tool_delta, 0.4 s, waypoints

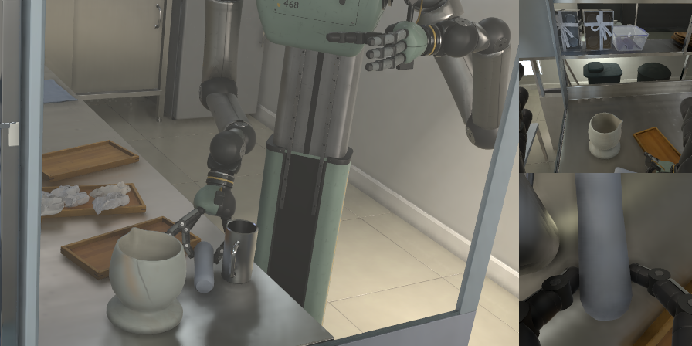R -15 885 1640, -11 86 -50, -98 -17 -8, 36, tips 0 -28 145, 23 93 137, 0 25 146, -23 93 137. L 222 382 1575, -91 7 -40, -39 7 92, 126, tips 0 76 145, 23 -74 147, 0 -74 147, -23 -74 147. Camera 915, 5 39 92, 99 -12 0

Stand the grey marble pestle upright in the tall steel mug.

R495510491487491522486t500517495i500488507m500475491r500488507 L500500500
